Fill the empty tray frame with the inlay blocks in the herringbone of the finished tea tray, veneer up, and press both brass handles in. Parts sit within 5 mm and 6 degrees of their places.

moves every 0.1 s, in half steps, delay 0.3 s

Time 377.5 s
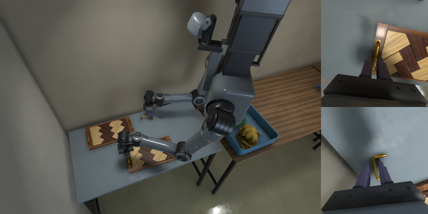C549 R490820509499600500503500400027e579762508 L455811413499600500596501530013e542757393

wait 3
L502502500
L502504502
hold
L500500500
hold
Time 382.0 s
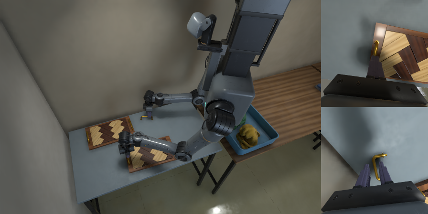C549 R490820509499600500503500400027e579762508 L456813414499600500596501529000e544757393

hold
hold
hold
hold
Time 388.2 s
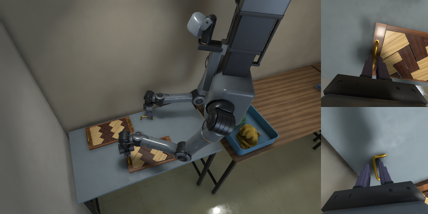C549 R490820509499600500503500400027e579762508 L456811413500600499596501529016e543757393

hold
hold
hold
hold
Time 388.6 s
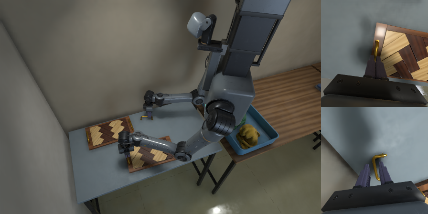C549 R490820509499600500503500400027e579762508 L455811413500600499596501529000e543757393

hold
L500502500
L500504500
L500506500
L500508498
L500508500
L502508500
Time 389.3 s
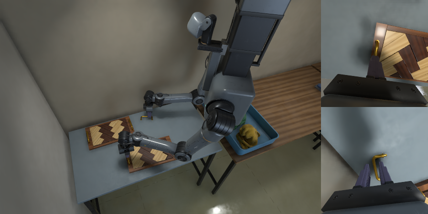C549 R490820509499600500503500400027e579762508 L455812413500600499596501529000e543757393

L502512500
L502516500
L502520500
L502524500
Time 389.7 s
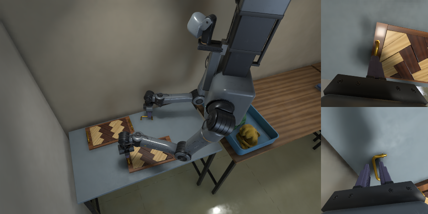C549 R490820509499600500503500400027e579762508 L455813413499600499596501529000e543757393

L502526500
L504530501
L504534501
L504538501
L504542501
L504544501
L504546501
hold
R501500504 L501500504500500500514
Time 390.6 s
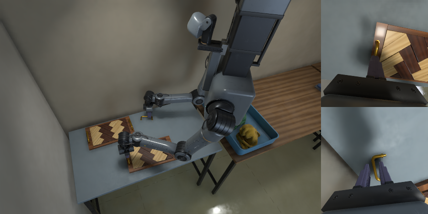C549 R490820509499600500503500400027e579762508 L455813413500600499596500529000e543757394

L501500504500500500505
hold
hold
hold
R500500500500500500496
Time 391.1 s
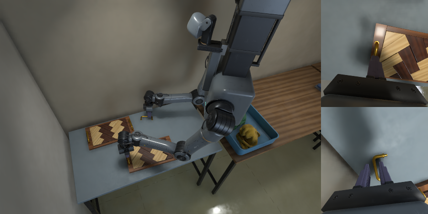C549 R490820510499600500503500400027e579762508 L455813414501600499596499529000e542757394

R500504500
R500510500 L500498500
R500516500500500500506 L500492500
R500518500500500500515 L498486498500500500526
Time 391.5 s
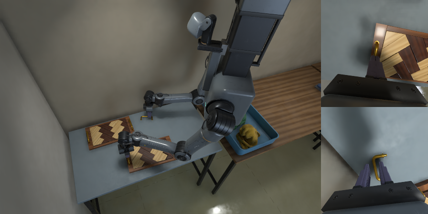C549 R490820509499600500503500400027e579762508 L455813414500600500596500529000e542757394

R498516502 L500482500
R500514502 L502478500
R500510502 L508480503
R500506500500500500493 L511482506
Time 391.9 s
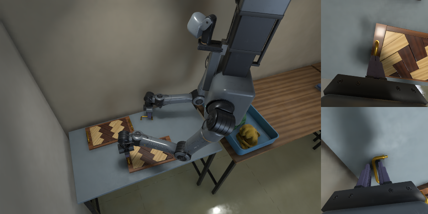C549 R490823509500600500503500400023e579762507 L455810414500600500596500529000e542757393

R500506500 L513484508500498500500
R500506500 L513486510
R500502498500500500504 L515486510
L515488508
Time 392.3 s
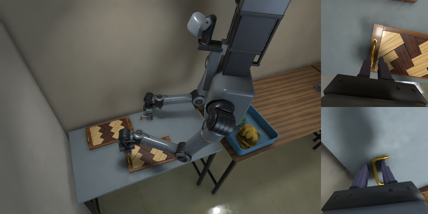C549 R490825509500600500503500400039e578762507 L457806415500600500596500529026e543757392

R500502500500500500493 L511490506
L507494505500498500500
R500500500 L504498503
R500500500500500500504 L502500500
